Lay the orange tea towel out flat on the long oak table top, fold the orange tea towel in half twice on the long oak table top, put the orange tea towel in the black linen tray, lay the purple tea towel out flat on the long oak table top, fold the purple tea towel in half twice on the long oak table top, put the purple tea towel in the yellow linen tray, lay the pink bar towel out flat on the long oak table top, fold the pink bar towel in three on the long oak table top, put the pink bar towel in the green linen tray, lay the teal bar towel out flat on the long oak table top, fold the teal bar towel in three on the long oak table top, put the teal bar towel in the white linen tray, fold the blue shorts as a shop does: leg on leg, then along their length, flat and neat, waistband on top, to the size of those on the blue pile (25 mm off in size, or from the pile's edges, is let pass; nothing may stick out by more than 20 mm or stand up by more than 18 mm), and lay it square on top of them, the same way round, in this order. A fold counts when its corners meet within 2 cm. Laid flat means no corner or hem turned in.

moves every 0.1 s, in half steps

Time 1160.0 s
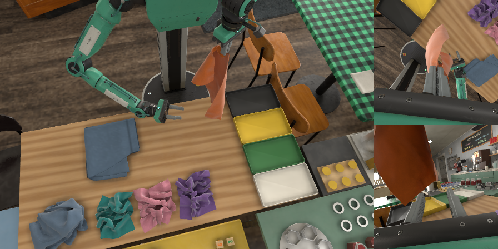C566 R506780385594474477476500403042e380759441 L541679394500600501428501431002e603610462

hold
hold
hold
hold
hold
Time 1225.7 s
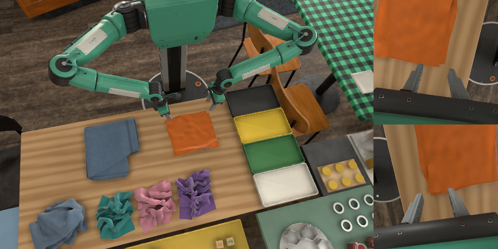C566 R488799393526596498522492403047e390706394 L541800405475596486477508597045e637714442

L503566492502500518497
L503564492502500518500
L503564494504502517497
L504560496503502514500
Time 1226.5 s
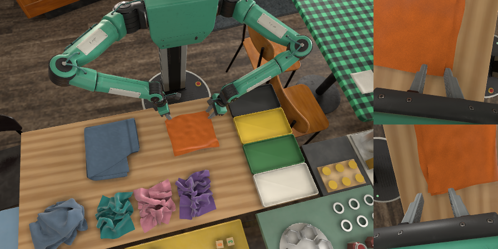C566 R489799393526596498522492403047e390706394 L542820403459591490477500597033e640729446

L500498502500500500497
hold
L500500504500500500497
hold
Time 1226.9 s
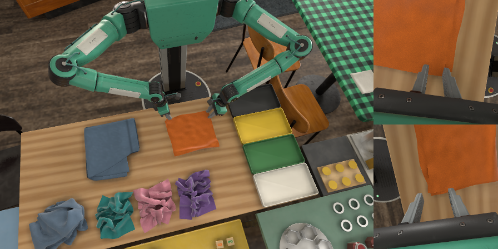C566 R489799393526596498522492403047e390706394 L543820403459591490477500597027e640729446

L500498502500500500497
hold
L500498502500500500497
hold
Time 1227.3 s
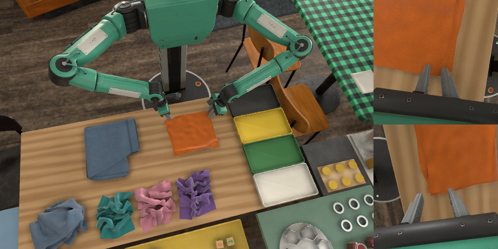C566 R489799393526596498522492403047e390706394 L543820403459591490477500597021e640729446

L500498502498500500497
hold
L500498502500500500497
hold
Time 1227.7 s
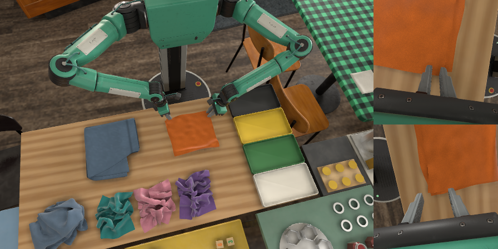C566 R489799393526596498522492403047e390706394 L543819403459591490477501597015e640729446

L500500502500500500497
hold
L500498502500500500497
hold
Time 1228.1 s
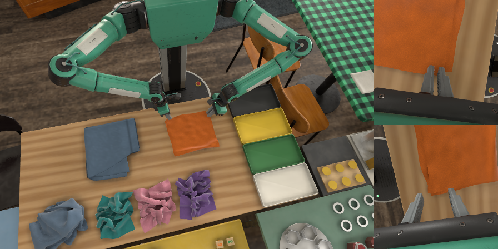C566 R489799393526596498522492403047e390706394 L543820403459591490477500597008e640729446

L500498502500500500497
hold
hold
L500508502
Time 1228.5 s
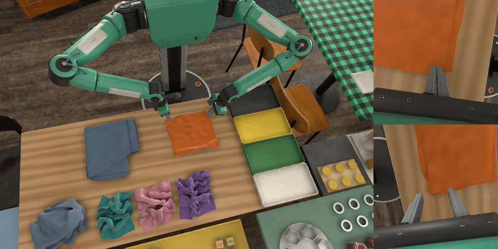C566 R489799393526596498522492403047e390706394 L543820403459591490477500597000e640729446

L498516502
L498518504
L500516502
L502508502
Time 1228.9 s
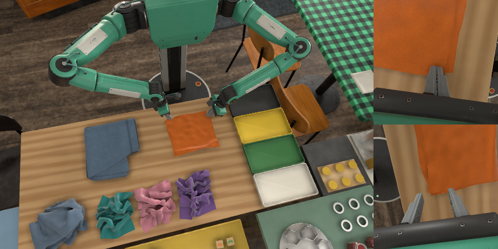C566 R489799393526596498522492403047e390706394 L542823403459591490477500597000e639732445

L502502502
hold
hold
L495502508
L489502513
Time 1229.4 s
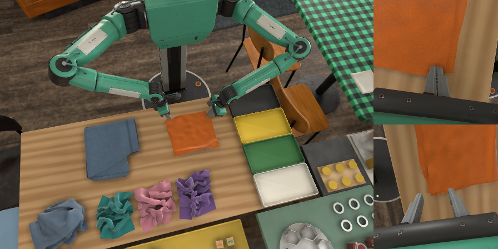C566 R489799393526596498522492403047e390706394 L542823403459591490477501597000e640732445

L486502517
L486500517
L493492513
L497482508
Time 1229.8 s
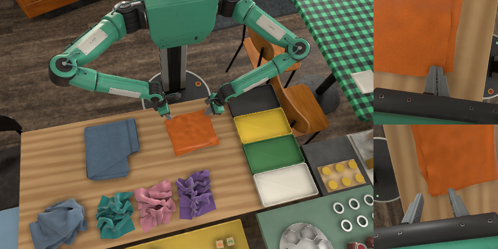C566 R489799393526596498522492403047e390706394 L540823406459591490477500597000e639732445

L502474504e504482500
L502472504e502480500
L500474502e502484500
L500474500e502484500
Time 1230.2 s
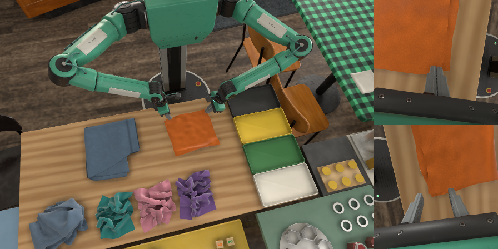C566 R489799393526596498522492403047e390706394 L540818406459591490477501597000e640729446

L504474502500500496500
L508472503501500494500
L508474505503500492500
L508472505503500492500
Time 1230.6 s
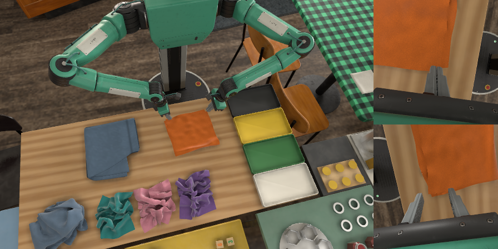C566 R489799393526596498522492403047e390706394 L542812406462592491477500597000e640725446

L506472505501500492500
L508472503501500492500
L508474505503500492500
L508474505503500492500
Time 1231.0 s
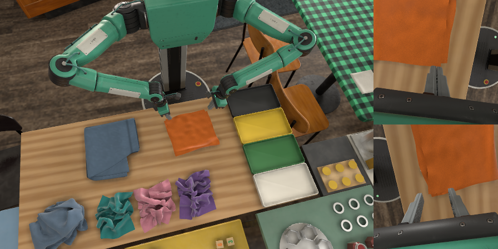C566 R489799393526596498522492403047e390706394 L543807407468594492477500597000e640720445

L507474507501500492500
L507474507501500492500
L508474505503500492500
L508476505503500494500e496476498
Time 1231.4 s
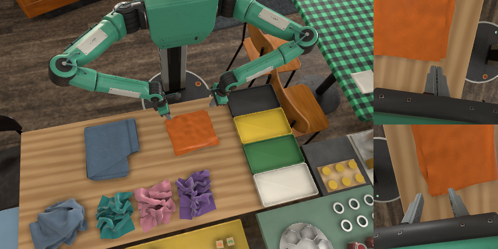C566 R489799393526596498522492403047e390706394 L545801408473596493477500597000e640716445

L506484503500500496500
hold
hold
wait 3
L498500500
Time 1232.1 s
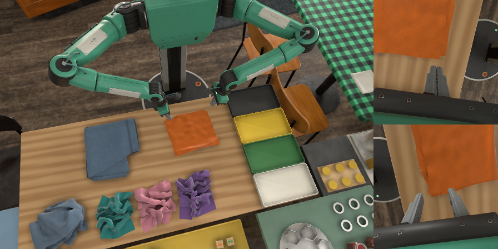C566 R489799393526596498522492403047e390706394 L546799408475597494477501597000e640713445

hold
hold
hold
R497520510503500494497 L487520507499500506500
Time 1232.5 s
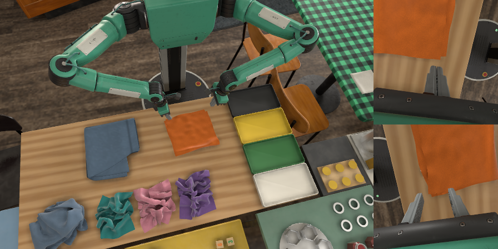C566 R489800393527596498522492403046e390706394 L545800407474596493477501597000e639713445

R492540517507498489500 L473542513497500512500
R488550519512498485497e466562515 L466552517496500516500
R490548517512500485500e466562517 L466548517496500516500
R490548519512500485497e474550516 L466548519496500516500
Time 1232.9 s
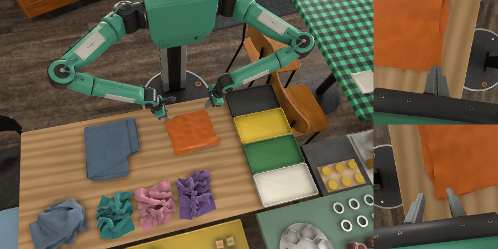C566 R486811397537593506522497403038e384716397 L538811411464593492477500597000e639722444

R492548519509500487500e483538510 L466548517497500514500
R495546512505500492497 L479542510497500510500
R497548506 L491536505498500504500
R500530502500500500497 L500520502
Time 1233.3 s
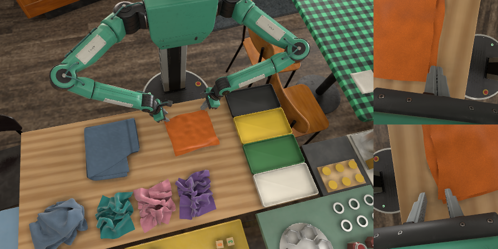C566 R485821399541591509523500403032e382724398 L534820412459591490477500597000e638732443

R500508502500500500500 L500506502
R500498502500500500497
hold
R500498502500500500497
